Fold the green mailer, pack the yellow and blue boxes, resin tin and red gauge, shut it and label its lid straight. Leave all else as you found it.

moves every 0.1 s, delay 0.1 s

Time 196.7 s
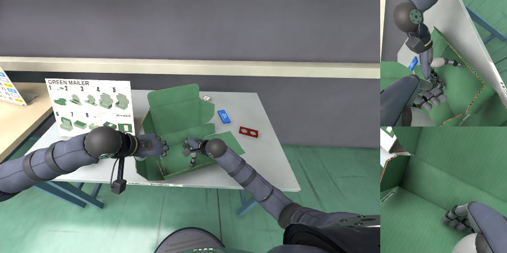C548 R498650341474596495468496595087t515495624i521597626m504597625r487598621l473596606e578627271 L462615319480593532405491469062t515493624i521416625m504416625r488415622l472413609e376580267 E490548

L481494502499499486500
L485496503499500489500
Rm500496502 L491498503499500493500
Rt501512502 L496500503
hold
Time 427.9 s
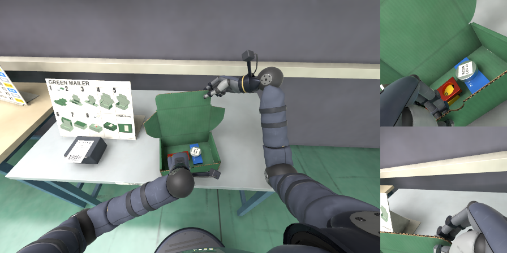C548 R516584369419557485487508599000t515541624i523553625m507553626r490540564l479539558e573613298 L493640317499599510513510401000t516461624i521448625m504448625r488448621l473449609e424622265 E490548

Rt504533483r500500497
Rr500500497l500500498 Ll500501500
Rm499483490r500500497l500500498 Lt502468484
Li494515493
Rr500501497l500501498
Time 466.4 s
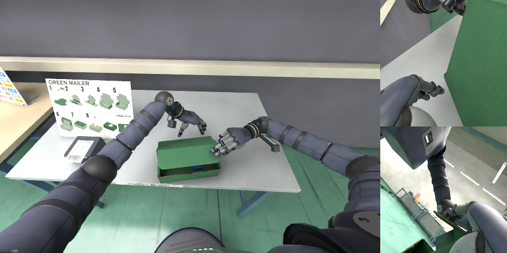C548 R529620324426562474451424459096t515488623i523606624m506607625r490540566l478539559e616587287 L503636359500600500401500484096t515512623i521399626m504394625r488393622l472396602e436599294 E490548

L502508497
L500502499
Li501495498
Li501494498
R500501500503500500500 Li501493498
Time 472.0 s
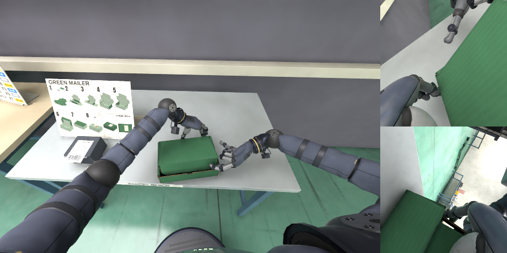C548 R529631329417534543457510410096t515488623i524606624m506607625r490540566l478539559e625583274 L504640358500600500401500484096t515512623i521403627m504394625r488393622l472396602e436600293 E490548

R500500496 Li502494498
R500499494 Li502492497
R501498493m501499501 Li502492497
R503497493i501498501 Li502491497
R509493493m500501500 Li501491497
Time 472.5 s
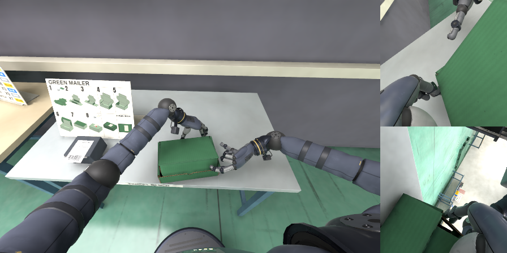C548 R529630326417534544457510410096t515488623i524604625m507605626r490540566l478539559e627581272 L504640358500600500401500484096t515512623i522399626m504394625r488393622l472396602e436600293 E490548

R520486493i500501500
R528481493i500502499m499501499 Li500495498
R532480495
R529483498m500501500
R522489500i500501500 Li499499499
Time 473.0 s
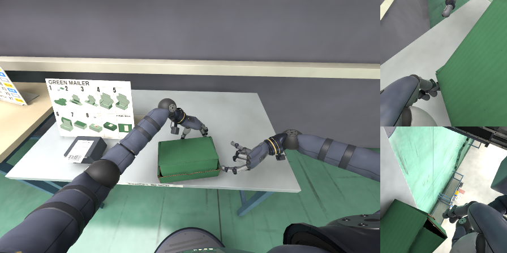C548 R542622323417534544457510410096t515488623i524605624m506606625r490540566l478539559e632566266 L504640358500600500401500484096t515512623i522391623m504394625r488393622l472396602e436600293 E490548

R513494500 Li499500500
R505497500 Li499500500
R501499500501500500500 Li500501500
hold
hold
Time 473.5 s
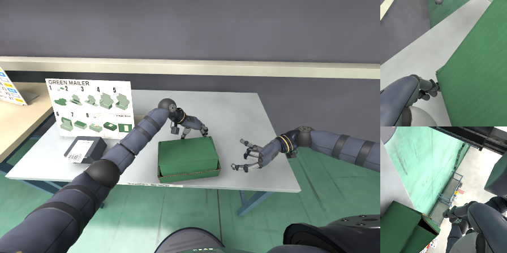C548 R547619323417534544457511410096t515488623i524606624m506607625r490540566l478539559e633562265 L504640358500600500401500484096t515512623i521394624m504394625r488393622l472396602e436600293 E490548

L499491501
L499480501
L498470500
L495465496e489488506
L492466485500499500500
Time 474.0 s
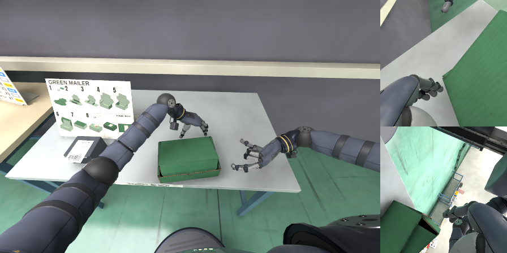C548 R547619323417534544457511410096t515488623i524606624m506607625r490540566l478539559e633562265 L503630358500600500401500484096t515512623i521394624m504394625r488393622l472396602e433596295 E490548

L490473473500498500500
L490479465
L490483461499499500500
L493488459
L496494458
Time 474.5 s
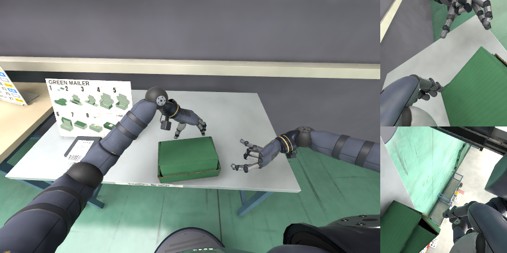C548 R547619323417534544457511410096t515488623i524606624m506607625r490540566l478539559e633563265 L498617342500600501402501482096t515512623i521394624m504394625r488393622l472396602e421601289 E490548

L497499459
L497503463
L498508475
L500511487
L501508495
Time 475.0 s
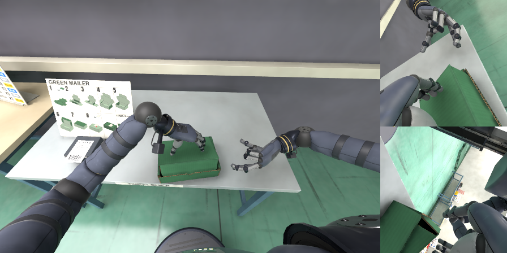C548 R547619323417534544457511410096t515488623i524606624m506607625r490540566l478539559e633563265 L497618324500600501402500482096t515512623i521394624m504394625r488393622l472396602e416607282 E490548

hold
hold
hold
L500505499
L500510498
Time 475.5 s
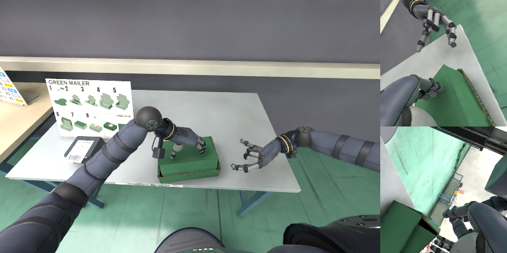C548 R547619323417534544457511410096t515488623i524606624m506607625r490540566l478539559e633563265 L497621323500600500402500482096t515512623i521394624m504394625r488393622l472396602e415607281 E490548

L500511497
L500511497
L500511498
L500511498
L500512498
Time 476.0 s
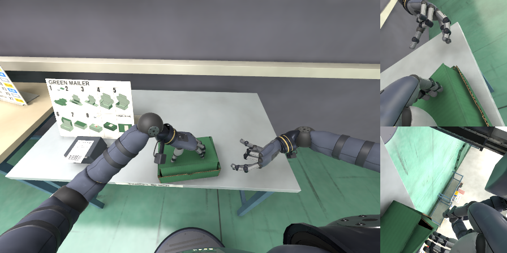C548 R547619323417534544457511410096t515488623i524606624m506607625r490540566l478539559e633563265 L497626322500600500402500482096t515512623i521394624m504394625r488393622l472396602e415610278 E490548

L500513498
L500511499i500501500
L500509500
L500506500i500500501m499500501
hold
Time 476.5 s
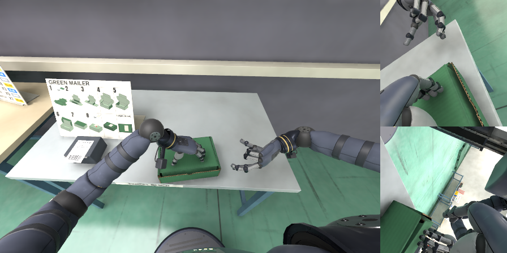C548 R547619323417534544457511410096t515488623i524606624m506607625r490540566l478539559e633563265 L498630321501600500402501482096t515512623i521395624m505394625r488393622l472396602e414611276 E490548

hold
hold
L500503500
L500504500
L500505501
L499505501
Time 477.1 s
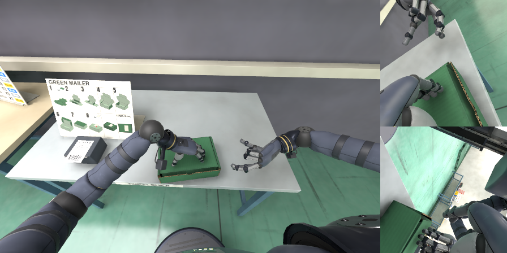C548 R547619323417534544457511410096t515488623i524606624m506607625r490540566l478539559e633563265 L498632321501600500402501482096t515512623i521395624m504394626r488393622l472396602e414612275 E490548

L499505500
L500505500
L500505501
L500504501
L500505500
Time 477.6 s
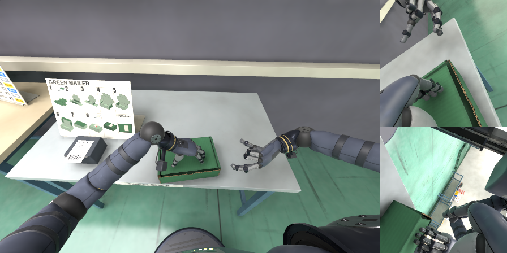C548 R547619323417534544457511410096t515488623i524606624m506607625r490540566l478539559e633563265 L498633321501600500402501482096t515512623i521395624m504393625r488393622l472396602e414612275 E490548

L500506500m499500500
L500500501500500500500
L500500501499500501500
L500500500
Lm501500500
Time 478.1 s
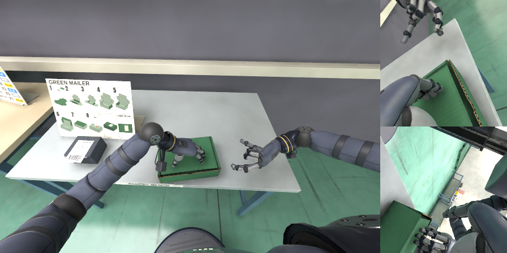C548 R547619323417534544457511410096t515488623i524606624m506607625r490540566l478539559e633563265 L498633321502600500402502482096t515512623i521395624m503394625r488393622l472396602e414612274 E490548

hold
hold
L500490500500500501500
L499479499500499501500
L491473498503497499500
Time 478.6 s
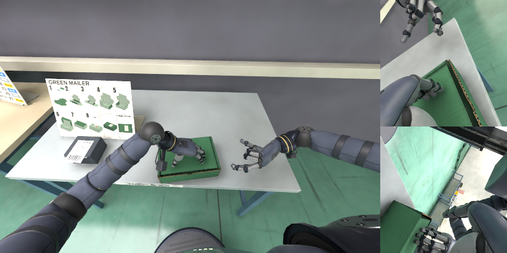C548 R547619323417534544457511410096t515488623i524606624m506607625r490540566l478539559e633563265 L497630321501600500402501482096t515512623i521395624m504393625r488393622l472396602e414611276 E490548

L482473496505495496500
L474478495507494494500
L470484494509493492500
L466489493510491491500
L463492492511490491500
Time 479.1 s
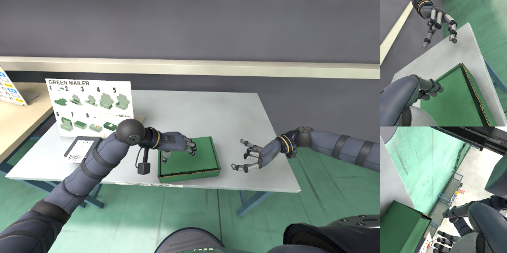C548 R547619323417534544457511410096t515488623i524606624m506607625r490540566l478539559e633563265 L484618319512598516406516470096t515512623i521395624m504393625r488393622l472396602e400611264 E490548

L461493492511490491500
L461494492511490490500
L462494492511490490500e472493440
L463494492512490491500
L463494492512490491500
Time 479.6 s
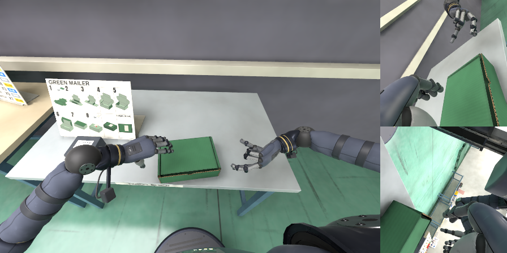C548 R547619323417534544457511410096t515488623i524606624m506607625r490540566l478539559e633563265 L465614316523590537417538460096t515512623i521395624m504393625r488393622l472396602e382608233 E490548

L462495492511490490500
L461497492511490490500
L463498492511490491500e483461452
L468500494509491492500e486462466
L473502497507493494500e497481474
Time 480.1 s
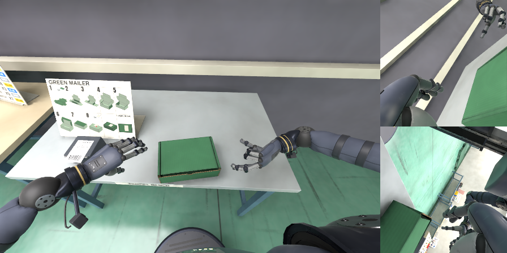C548 R547619323417534544457511410096t515488623i524606624m506607625r490540566l478539559e633563265 L446611312529575559433560457096t515512623i521395624m504393625r488393622l472396602e372588207 E490548

L475504499507493495500e519515469
L472506498507493494500e546545460
L466509495509492493500e563554460
L463511494510491492500e568549470
L459514494511490492500e565542483
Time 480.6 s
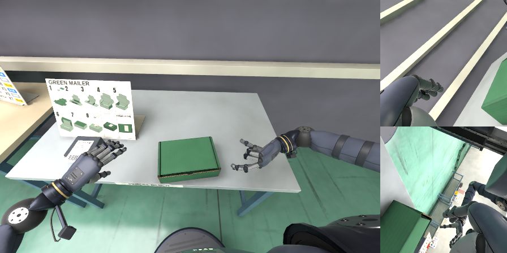C548 R547619323417534544457511410096t515488623i524606624m506607625r490540566l478539559e633563265 L430613311529561573448574458096t515512623i521395624m504393625r488393622l472396602e396608188 E490548

L457516495511490491500e559534494
L456517496511490490500e549528505
L457517496511490491500e538523513
L457517497511490491500e529520518
L457517497511490491500e522518522
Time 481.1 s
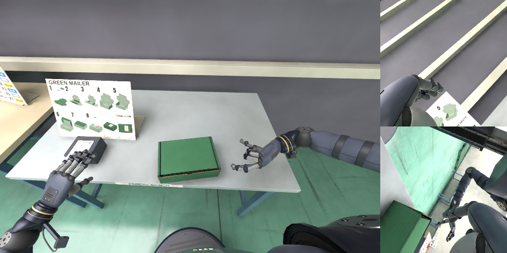C548 R547619323417534544457511410096t515488623i524606624m506607625r490540566l478539559e633563265 L406621308522539589470590468096t515512623i521395624m504393625r488393622l472396602e421623190 E490548

L457517497511490490500e516516525
L457517498511490490500e510514527
L457516498511490491500e504511529
L460515498510491492500e500509528
L468512498508492493500e498506523
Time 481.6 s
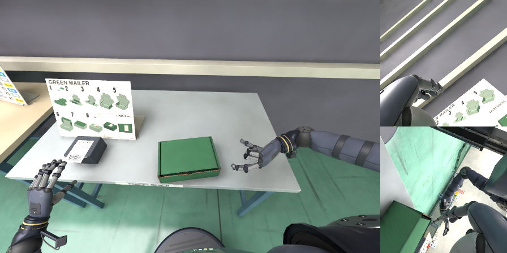C548 R547619323417534544457511410096t515488623i524606624m506607625r490540566l478539559e633563265 L382629306510516598492598485096t515512623i521395624m504393625r488393622l472396602e426630205 E490548

L478508499505495495500
L489503500502497498500
hold
L500500501500500500500
hold
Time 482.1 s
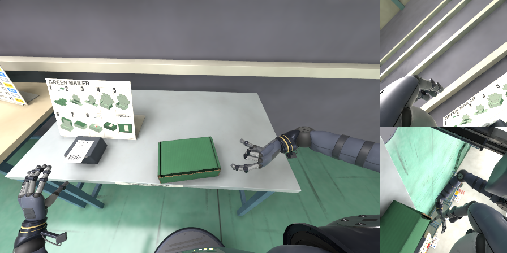C548 R547619323417534544457511410096t515488623i524606624m506607625r490540566l478539559e633563265 L374632306503509600498600491096t515512623i521395624m504393625r488393622l472396602e426631209 E490548

hold
hold
Lr500504501
Li501500500m501500500r499524499l501512505
Li502500500r501558481l504543504
Lm502500500r502558455l507562480
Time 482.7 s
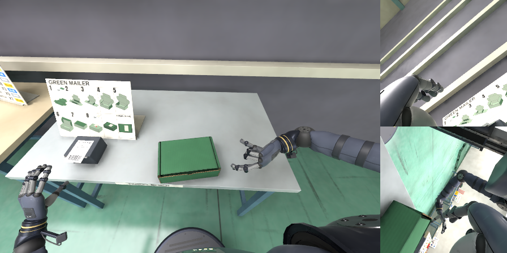C548 R547619323417534544457511410096t515488623i524606624m506607625r490540566l478539559e633563265 L374632306504509600498600491096t515512623i522395624m505393625r487411622l473404606e426631209 E490548

Lr503536451l506548455
Ll502519459
Lr501501490l500500479
Lr500500498l500499493
L500500501t500495501i501509501m500506500r500499496l501500496
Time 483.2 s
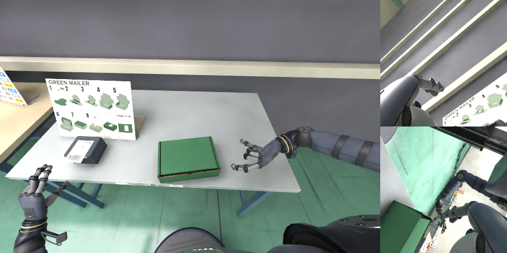C548 R547619323417534544457511410096t515488623i524606624m506607625r490540566l478539559e633563265 L374632306504509600498600491096t515512623i523395624m506393625r490461570l479461562e426631209 E490548

L500501504501500500500t500489501i501516501m500512500r500499496
L501503508502500500500t500488501m500512500l500500499
L501505512503500500500t500487500i500512500m500512500
L501506514503500500500t500488500i500512500m500512500
L502506515504500500500t500488500i500512500m500512500
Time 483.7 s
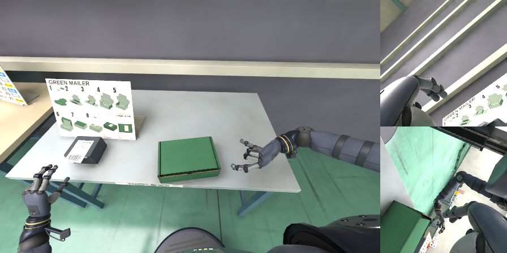C548 R547619323417534544457511410096t515488623i524606624m506607625r490540566l478539559e633563265 L374633310504505600498600495069t515496624i524414625m506410625r490460567l479461560e425632215 E490548

L502506516504500499500t500488500i500512500m500512500
L501505517t500489500i500505500m500512500
L501504517501500500500t500491500i500505500m500505500
L501502517t500498500m500505500
L501500516t500497500
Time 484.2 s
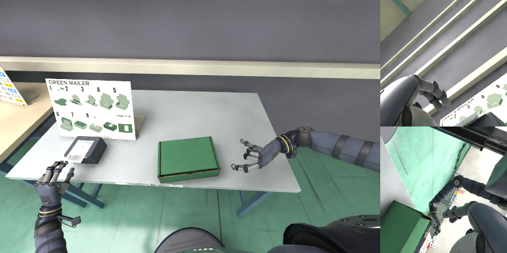C548 R547619323417534544457511410096t515488623i524606624m506607625r490540566l478539559e633563265 L375636319504500600499600500038t515480625i524427625m506426625r490460567l479461560e424632225 E490548

L500500512500500500500i500502500r500500499
L500500508t499500500i499500500e495499505
L500500504t500499500
Li500499500
Lt500499500
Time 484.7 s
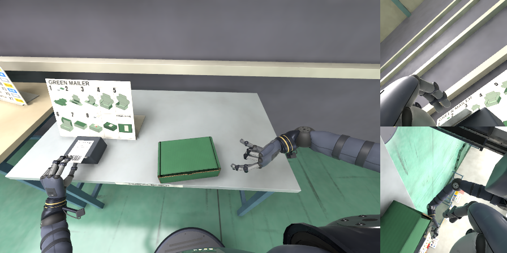C548 R547619323417534544457511410096t515488623i524606624m506607625r490540566l478539559e633563265 L375636324504500600499600500035t515478625i523429625m506428625r490460566l479461560e423632228 E490548

hold
L500501500t500495500i500505500m500505500
L500503501
L500504501t500495500i500505500m500505500
L500502501t500495500i500505500m500505500
Lt500495500i500505500m500505500
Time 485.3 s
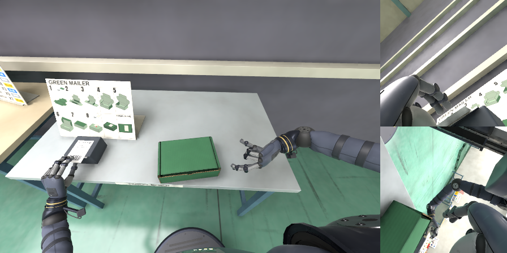C548 R547619323417534544457511410096t515488623i524606624m506607625r490540566l478539559e633563265 L375637324504500600499600500024t515473625i524434625m506434625r490460566l479461560e423632229 E490548

Lt500495500i500505500m500505500
Lt500495500i500505500m500505500
Lt500495500i500505500m500505500
Lt500495500i500506500m500505500
Lt500495500i500506500m500505500
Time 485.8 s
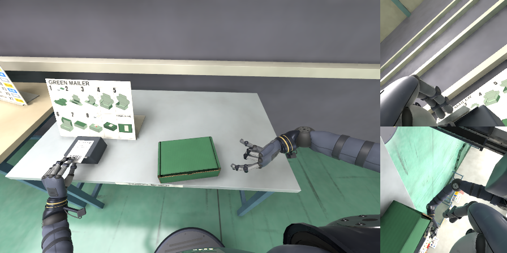C548 R547619323417534544457511410096t515488623i524606624m506607625r490540566l478539559e633563265 L375637325504500600499600500008t515465625i524442626m506442626r490460566l479461560e423632229 E490548

Lt500495500i500506500m500506500
Lt500495500i500505500m500505500
Lt500497499m500502499
Lt500490496i498505497m500503497r500500499l500500499
Lt501482492i497509495m499507495r500500497l500500497
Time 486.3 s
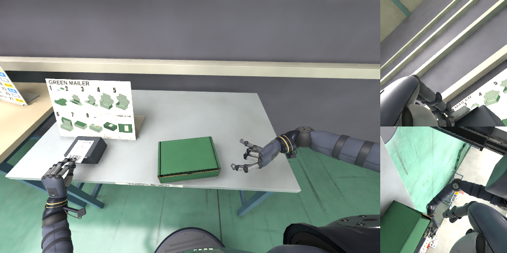C548 R547619323417534544457511410096t515488623i524606624m506607625r490540566l478539559e633563265 L375637325504500600499600500000t515461625i524448626m506448625r490460566l479461560e423632229 E490548

Lt503474488i497512494m499511494l501500497
L500499498t503476489r500500497
L500498497499500500500r500500497l501499498
L500498496l500500498
L500497494499500500500i495512495r500500497l500500498
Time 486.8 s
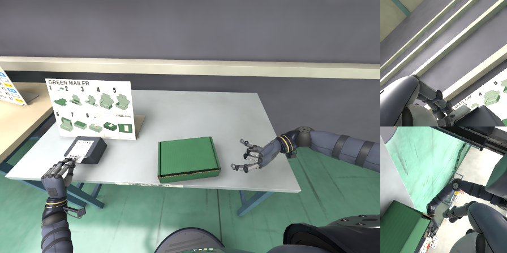C548 R547619323417534544457511410096t515488623i524606624m506607625r490540566l478539559e633563265 L375636324504501600499600499000t516459624i525449625m508449624r490460561l479460556e423632228 E490548

L500496494498500500500l500500498
L500496495498500500500r500499497l500499498
L500496496498500500500
L500497496498500500500
L500496495i498513494r499499498l500499498
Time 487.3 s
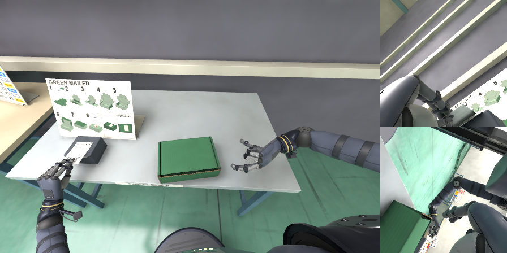C548 R547619323417534544457511410096t515488623i524606624m506607625r490540566l479539559e633563265 L375635322504505600499600495000t515458624i522448625m508449625r491459558l479460553e424632223 E490548

L500495494499500500500
L500496495498500500500
L500496496498500500500i497512495r500498499
L499496496
L499497496499500500500
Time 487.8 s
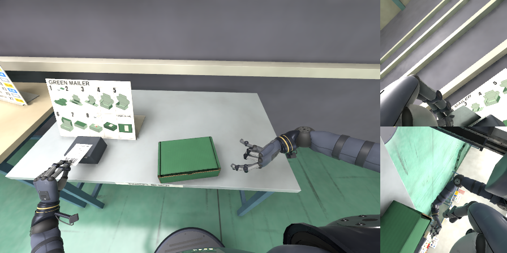C548 R547619323417534544457511410096t515488623i524606624m506607625r490540566l478539559e633563265 L375632319504508600499600492000t516458624i524449625m508448625r490457556l478459551e425632219 E490548

hold
L500499499
hold
hold
L500491497497500500500
